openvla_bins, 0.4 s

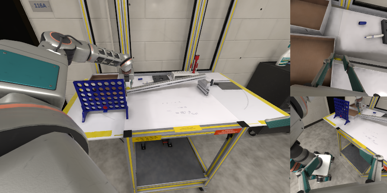R 311 122 274, -65 35 67, 43 -56 71, 144. L -135 -87 921, -7 45 89, 100 -3 9, 35. Camera 1410, 0 -84 -55

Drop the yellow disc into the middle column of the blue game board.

128 128 128 128 128 128 255 128 130 130 128 128 128 63
